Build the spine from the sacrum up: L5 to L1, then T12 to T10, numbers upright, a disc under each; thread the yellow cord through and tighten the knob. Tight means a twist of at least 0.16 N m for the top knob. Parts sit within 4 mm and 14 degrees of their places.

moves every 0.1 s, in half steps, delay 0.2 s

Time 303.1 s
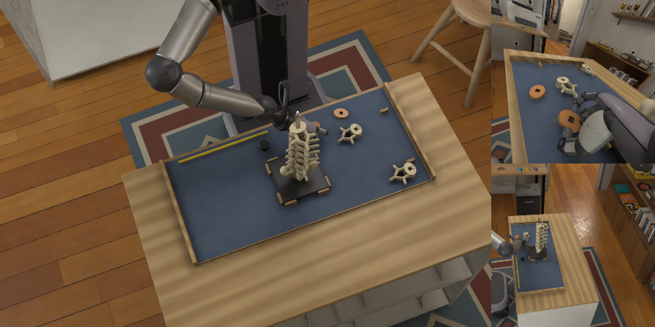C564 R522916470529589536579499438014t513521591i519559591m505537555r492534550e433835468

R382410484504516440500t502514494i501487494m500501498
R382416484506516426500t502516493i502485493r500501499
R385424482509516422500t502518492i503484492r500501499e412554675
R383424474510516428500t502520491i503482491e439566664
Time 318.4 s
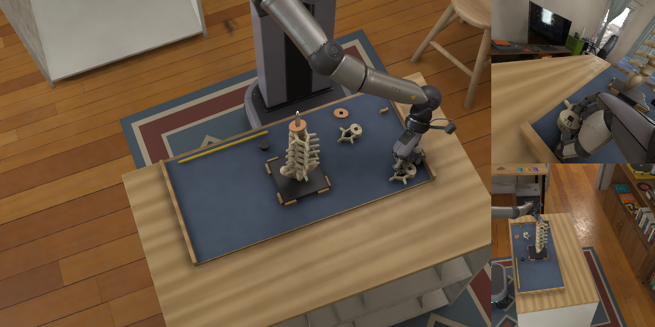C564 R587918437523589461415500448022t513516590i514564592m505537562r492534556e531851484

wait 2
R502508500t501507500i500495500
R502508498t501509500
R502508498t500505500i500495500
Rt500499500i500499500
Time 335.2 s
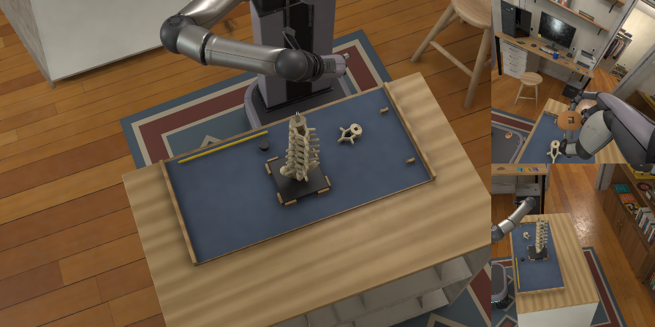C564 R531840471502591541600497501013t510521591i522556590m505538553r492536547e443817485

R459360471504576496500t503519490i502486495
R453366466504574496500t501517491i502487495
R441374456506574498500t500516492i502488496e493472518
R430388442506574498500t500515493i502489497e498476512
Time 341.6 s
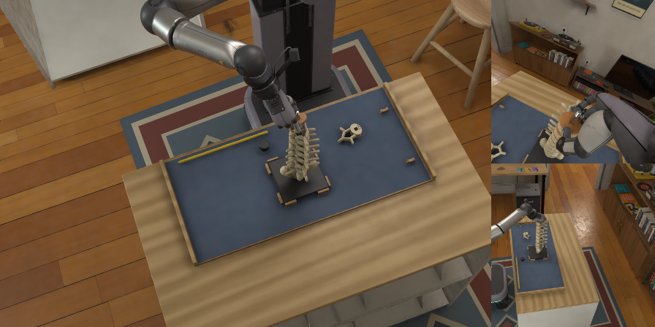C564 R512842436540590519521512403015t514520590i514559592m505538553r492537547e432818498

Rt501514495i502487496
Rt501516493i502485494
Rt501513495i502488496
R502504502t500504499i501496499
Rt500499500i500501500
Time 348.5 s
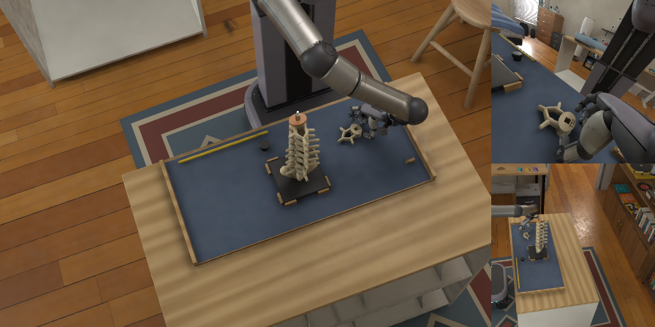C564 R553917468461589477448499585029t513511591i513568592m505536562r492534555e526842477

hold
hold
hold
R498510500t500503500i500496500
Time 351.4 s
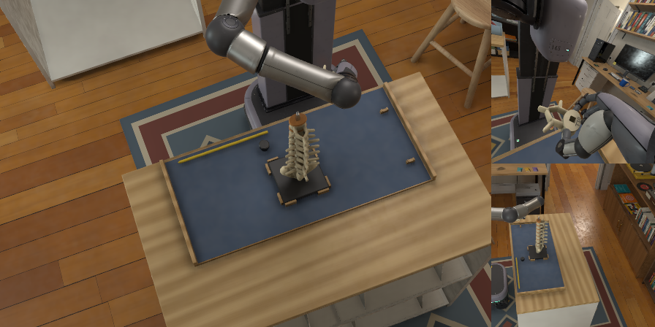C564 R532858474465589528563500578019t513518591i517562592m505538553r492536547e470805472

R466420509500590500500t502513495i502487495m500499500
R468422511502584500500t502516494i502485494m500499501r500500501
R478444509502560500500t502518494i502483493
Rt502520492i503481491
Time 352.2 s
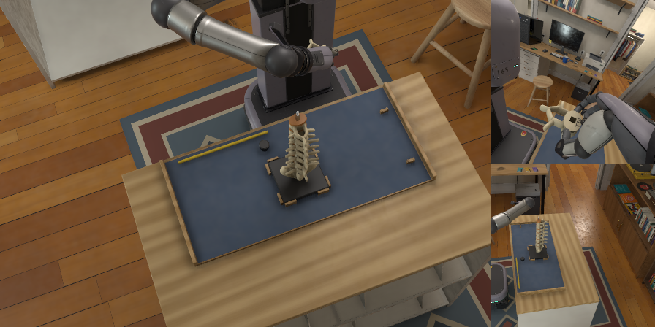C564 R523839476494589545599500514020t514517591i514562591m505538553r492537547e442803490

Rt501511497i501490497
hold
R502500500m500499501
R504496500
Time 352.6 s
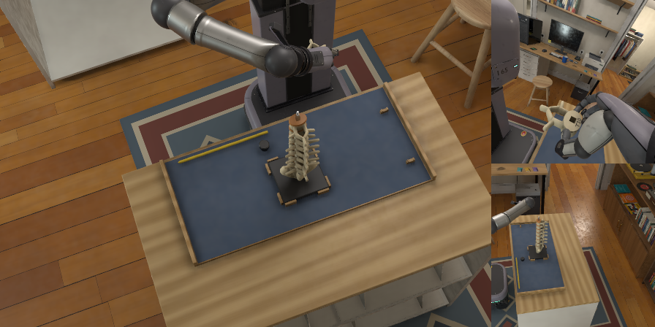C564 R523839476494589545599500514020t514517591i514562591m505539552r492537546e442804491

hold
hold
hold
hold
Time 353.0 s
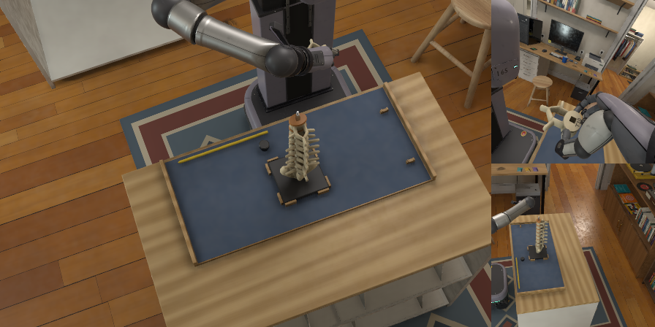C564 R524838476493589545599500514020t514517591i514562592m505538553r492537546e442803490

R490480506500528500500e467520527
R478456507500554500500
R466436509500576500500
R462430511500584500500t501512496i502489496r500499501
R466428509500588500500t501515495i502486495
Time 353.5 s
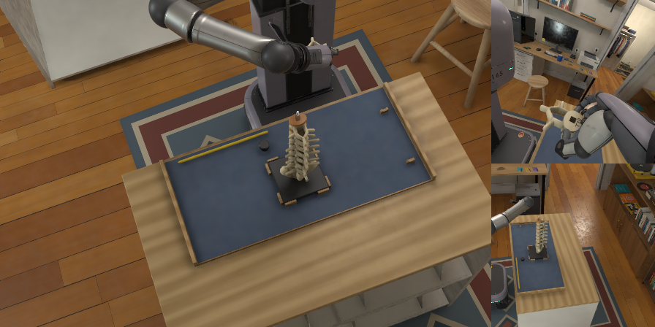C564 R523836476498589546600500503020t514517591i514562592m505538553r492537546e438805493

R466428509500588500500t501517494i503484494
R464428507500588498500t501519492i503482492
R460430505500588498500t502521491i504480491
R456432503500588498500t503523490i504478489
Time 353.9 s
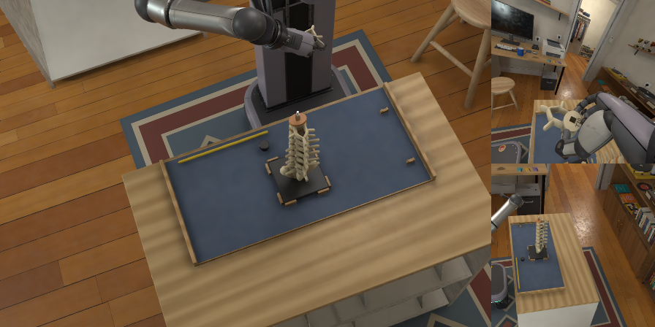C564 R517824477519589541590501457020t514517591i514562592m505538553r492536547e429814504

R454432498502588500500
R452434496502588500500t503525489i503477488
R450436494500588500500
R450438486500590500500e504470494
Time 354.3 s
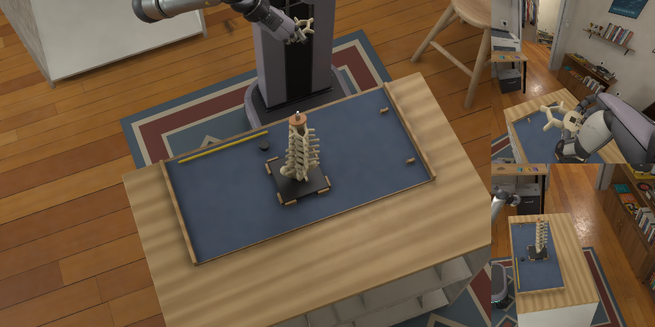C564 R510813477536589527560500420020t514517591i514562591m505538553r492536547e426820509

R453442476500590500500
R457462459500592500500t502524489i504478490
R466486443500594500500
R482518433500590500500
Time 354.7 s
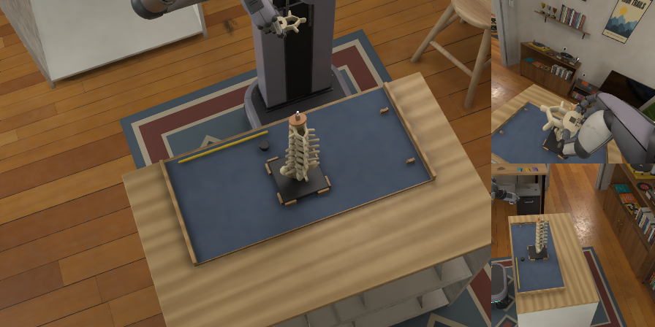C564 R503803475545589508518500402020t514518591i514562591m505538553r492536547e426817509

R494542430500588500500
R506560430500588500500t504522490i500479489
R516570432498588500500
R522578433498586500500t504521491i500479490
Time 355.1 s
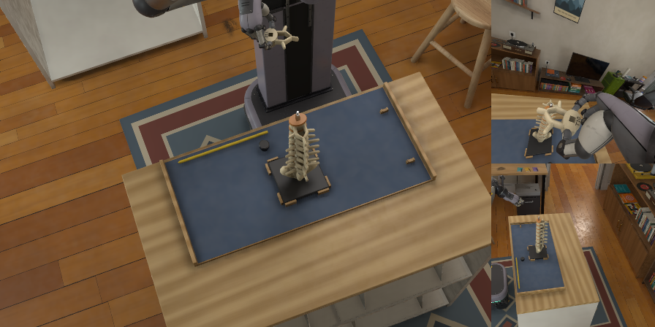C564 R498803465543589486468501405019t512518591i518562592m505538553r492536547e428812506

R526584431498584502500
R526584429498580502500i501480490e568432446
R528578429498572502500t503521491e576426452
R528566439498560500500e575428464
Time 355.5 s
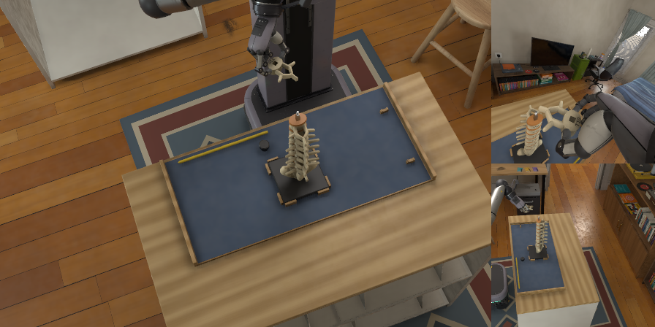C564 R500814453532589468428501431019t514518591i516562592m505538553r492536547e435804499

R528552449498548500500e571438470
R523534465498532500500e557454480
R517518479e538468491
R510508490
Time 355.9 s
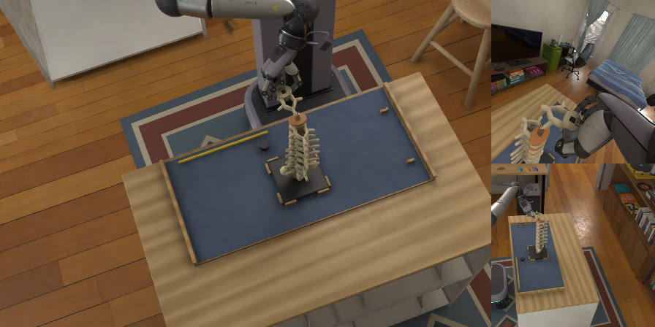C564 R504826442518589459408500460020t515518591i513562592m505538553r492536547e447793492

Rt501517493i503484494r500501500
Rt500512495i502489496m500501499r500501499
Rt500510496i501490497
hold
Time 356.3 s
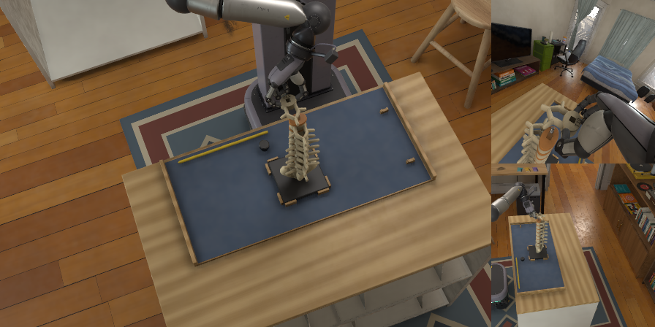C564 R506828439515589457405500467020t515518591i514562592m505538553r492536547e452789490

hold
R504500500
R508502498498502500500
R512502494t501511496i502489496m500499501r500500501e512486500
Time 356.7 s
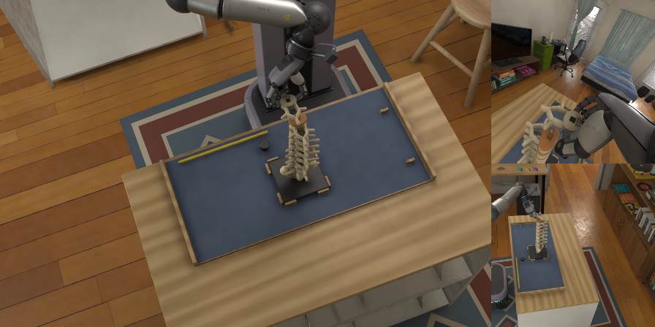C564 R506828439515589457406500467020t514517590i514562592m505539552r492537546e452789490

R514502492496500500500e516484501
R514502490496500500500e516482501
R514502492496500502500e516484501
R514502492496500502500e516486501
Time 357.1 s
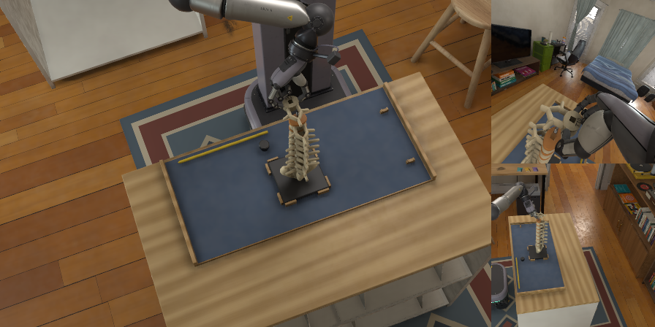C564 R508828438515588456405500468020t514517590i514562592m505538553r492537547e453788490

R514502490496500500500e516488499
R514502490496500500500
R514502490496500500500
R514504492496500500500
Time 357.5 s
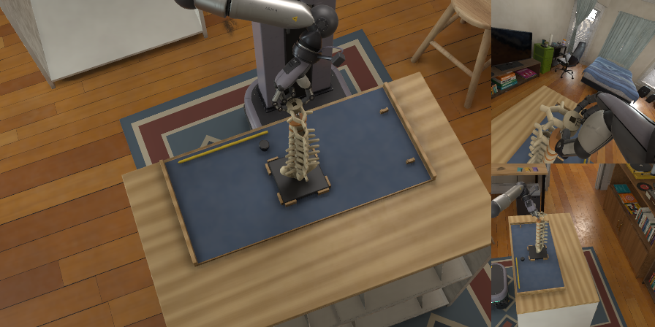C564 R510828436515588454405499468020t514517590i514562592m505538553r492537547e456786490

R512508494
R508512498
R504514500
R502516500
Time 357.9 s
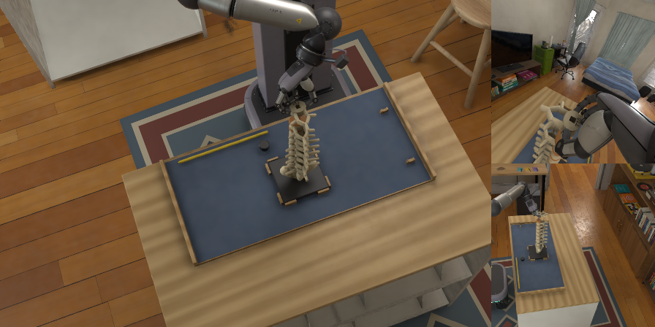C564 R511829435515587452405498468020t514517590i514562592m505538553r492537547e458785489

R502516500
R502514502
Rt500512496
hold
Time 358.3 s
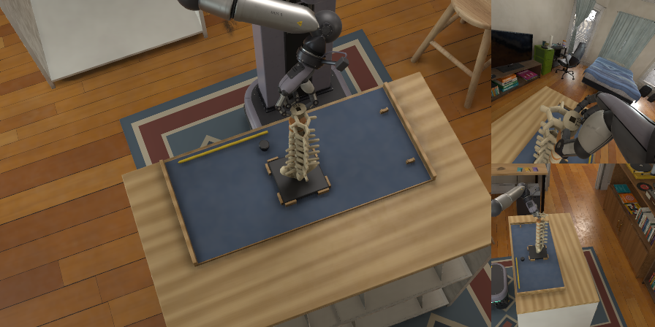C564 R512831435515587452405498468020t514517590i514562592m505538553r492537547e458785488

hold
hold
R502510502
R502520500
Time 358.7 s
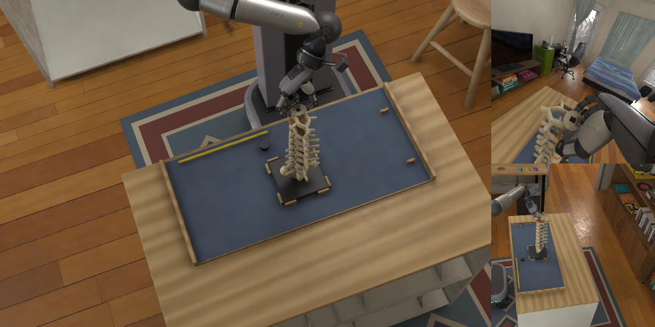C564 R512831435515587452405498468020t513518590i514562592m505538553r492537547e458785488

R500528502
R500528502
R502524504
R502520502
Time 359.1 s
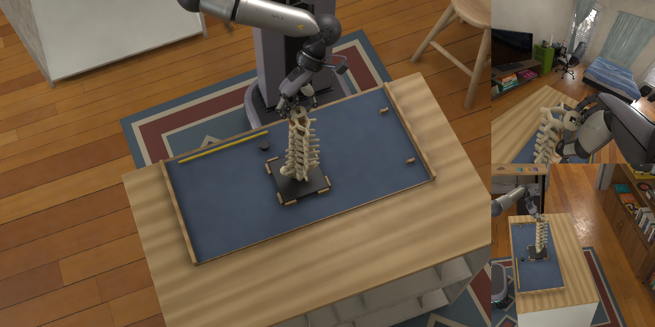C564 R511834435515587452405498468020t513518590i514562592m505538553r492537547e458786488

R502514502
R502510502
hold
hold
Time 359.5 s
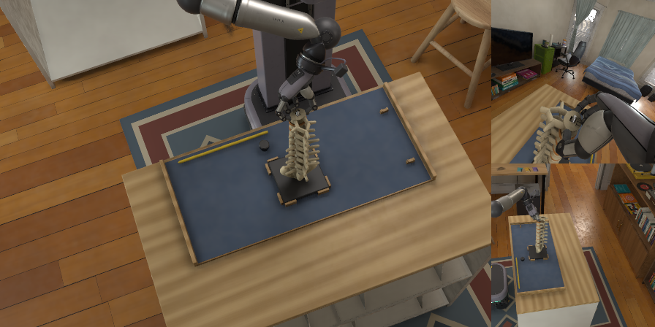C564 R511837435515587452405498468020t513518590i514562592m505538553r492537547e458787487

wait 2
Rt501507498i501493498
Rt500501500i500499500
R500500500t500499500i500501500
Rt500497500i500502500
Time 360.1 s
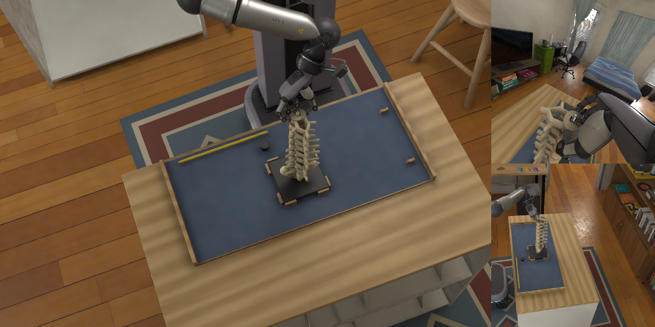C564 R511837435515587452405498468020t513518590i514562592m505538553r492537547e458787487

Rt499496500i499503500
Rt499494500i499506500m500500501r500499501
R502502502i499505499m500499505r500498504
Ri500503499m500498506r500497505
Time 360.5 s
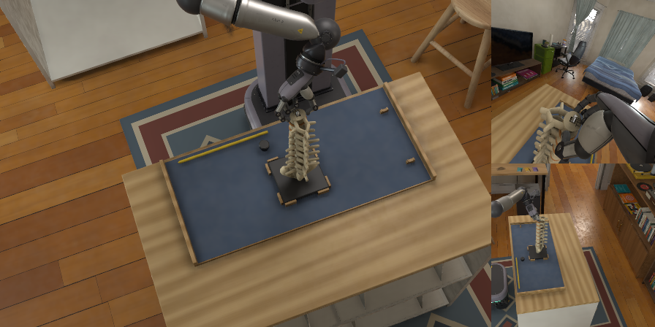C564 R511837435515587452405498468024t513515590i514564592m505538553r492537547e458787487

Rt501499500m500499506r500498506
Rm500500505
R502498504500498502500r500500503
R502490512500494502500r500500502
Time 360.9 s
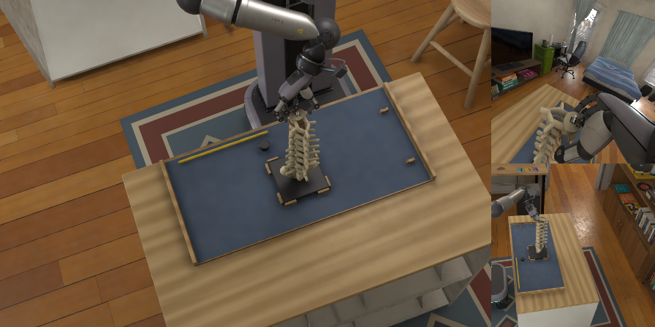C564 R511837435515587452405498468030t512510591i513569591m505536558r492534552e458787487

R499480520502484502500m500500501
R501474528502468502500e455510527
R501468534504452502500e437522534
R505466538506436502500
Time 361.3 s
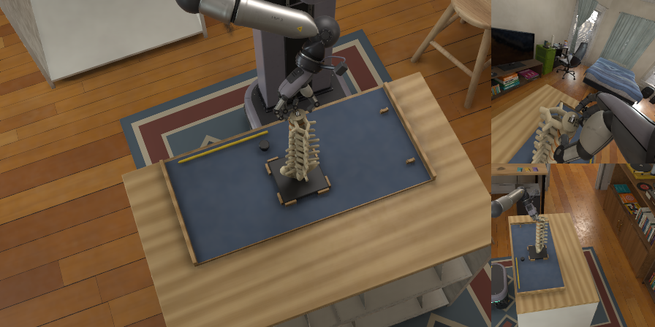C564 R511836436515587453406498465030t513510591i513569591m505536562r492534555e457787488

R509466542506426504500
R515470546506418506500
R518472547506416508500e431560538
R521476545506414508500e439570528
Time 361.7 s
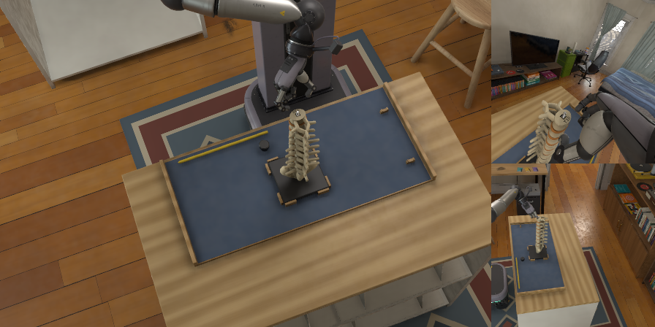C564 R512831442527588462421498438030t513510591i513569591m505536562r492534555e446791494

R521478543506414508500e449568524
R521480541504414508500
R521482541502414510500
R521486541500414510500
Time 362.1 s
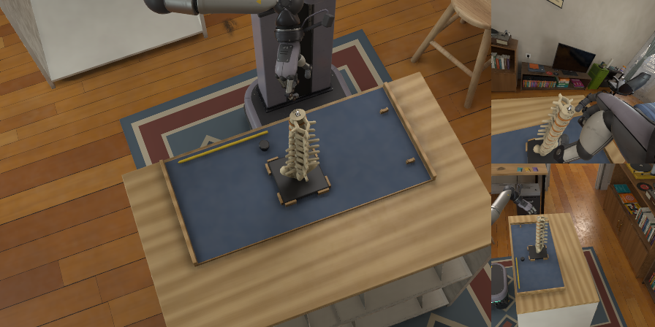C564 R515827449537591481457498410030t513510591i513569591m505536562r492534555e436801499

R519490539500414510500
R513496540500414508500
R509504540498414508500
R505514538498414508500
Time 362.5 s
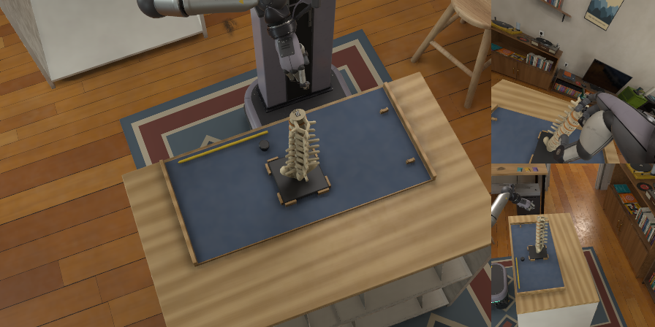C564 R518824456537593499503498400030t513510591i513569591m505536562r492534555e432808502

R501522532496414508500
R495528524496414508500
R491534518494414508500
R488536512492414506500
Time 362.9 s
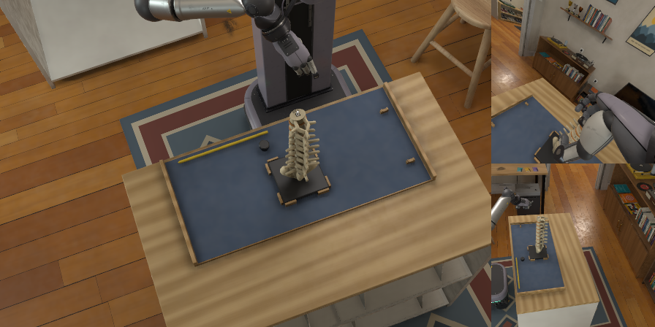C564 R518825463529595514548498412030t513510591i513569591m505536562r492534555e429813504

R486540510492414506500
R486540510492414504500
R488540510492414504500
R488538512490412504500
